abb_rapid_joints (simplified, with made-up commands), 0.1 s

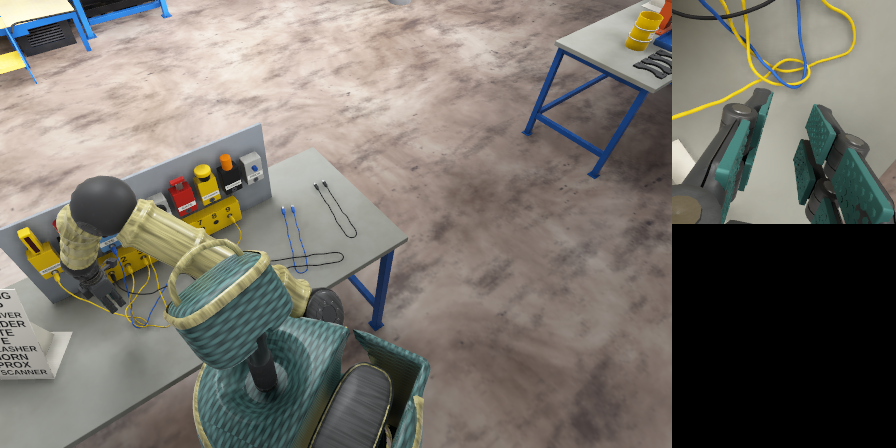R joints 137 -14 1 103 13 -35 104, 735 -119 190, -1 -4 -100, -97 26 0, 30. Torso joints 705. Base. Camera -204 239 1433, 27 -59 -76, -90 -43 1
MoveAbsJ [137.3,-13.8,0.7,103.5,13.1,-34.7,104.2], v10, fine, tool0;
g_MoveTo 29.8;
Set_torso [705.4];
Set_base [0.0,0.0,0.0];

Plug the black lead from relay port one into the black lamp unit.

MoveAbsJ [137.7,-14.0,-2.2,107.4,19.1,-32.5,111.9], v300, fine, tool0;
Set_base [0.1,0.0,0.0];
